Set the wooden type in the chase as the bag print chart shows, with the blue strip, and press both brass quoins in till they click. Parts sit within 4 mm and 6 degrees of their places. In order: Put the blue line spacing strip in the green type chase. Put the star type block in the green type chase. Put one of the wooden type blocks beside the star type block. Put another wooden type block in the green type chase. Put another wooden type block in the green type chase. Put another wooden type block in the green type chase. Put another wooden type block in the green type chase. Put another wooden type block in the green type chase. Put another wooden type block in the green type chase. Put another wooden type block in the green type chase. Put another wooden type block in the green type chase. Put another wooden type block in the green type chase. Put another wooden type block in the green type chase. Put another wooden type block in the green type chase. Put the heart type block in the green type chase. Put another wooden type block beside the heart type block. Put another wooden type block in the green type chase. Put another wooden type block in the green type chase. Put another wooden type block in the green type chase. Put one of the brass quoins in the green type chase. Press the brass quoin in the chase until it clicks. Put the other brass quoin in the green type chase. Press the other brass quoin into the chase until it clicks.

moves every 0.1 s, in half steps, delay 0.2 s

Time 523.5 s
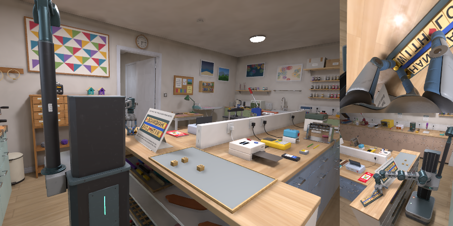C507 R412591638500600500598500519012t500484658i612500647m500515658r388500648e396535571

hold
Rt500502499m500497499
Rt500501500m500501500
Rt500498500m500502500
Rt500495500m500504500
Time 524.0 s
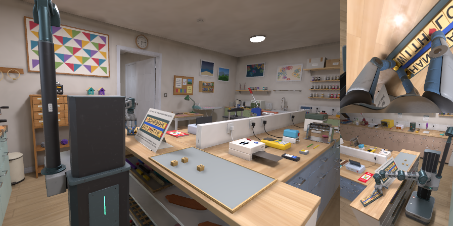C507 R412591638500600500598500519012t500484658i612500647m500515658r388500648e396535571

Rt500493499i503500498m500506499r497500498
Rt500495499i507500495m500505499r492500494
Rt500499499i509500493m500503499r490500493
Rt500501500i508500493r491500493
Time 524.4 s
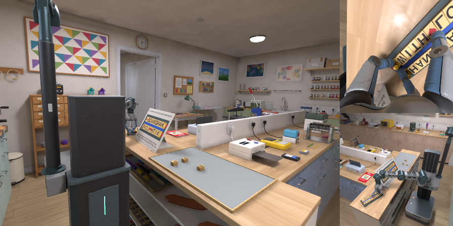C507 R412591638500600500598500519022t500479658i613500647m500520658r387500647e396535571

Ri506500495r494500495
Ri504500497
hold
Rr499500499
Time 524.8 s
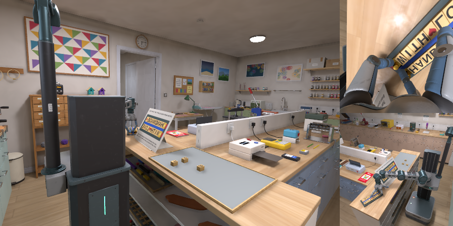C507 R412591638500600500598500519024t500479657i622500639m500521657r377500639e396535571

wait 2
R500492500
R500484500
R500484500
R498490500
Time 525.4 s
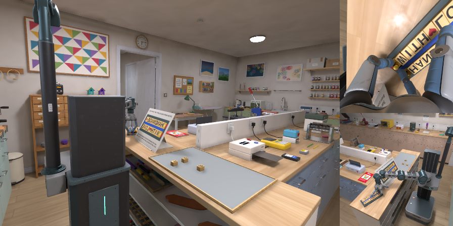C507 R412590638500600500598500519024t500479657i624500638m500521657r376500639e396534571

hold
R498498500
Rt500506500m500494500
Rt500502499m500497499
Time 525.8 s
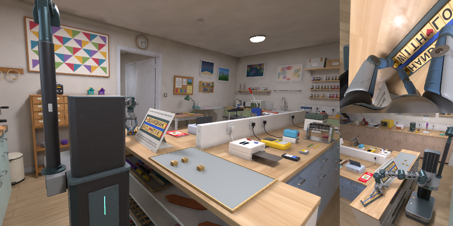C507 R412588638500600500598500519024t500479657i624500638m500521657r376500639e396532571

Rt500508496i498500502m500488494r502500502
Rt500505500i500500499m500495500r500500499
Rt500502501m500498501
Rt500500502m500501503
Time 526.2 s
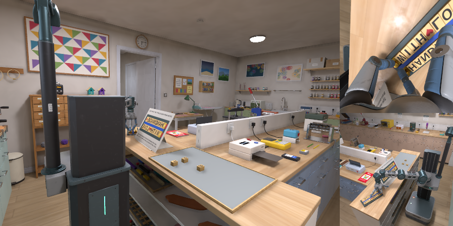C507 R412588638500600500598500519015t500483656i624500639m500517656r377500639e396532571

Rt500501501m500500501
Rt500507497i498500501m500490495r501500501
Rt500503500i500500499m500497500r500500499
Rt500505497i498500502m500491496r501500501
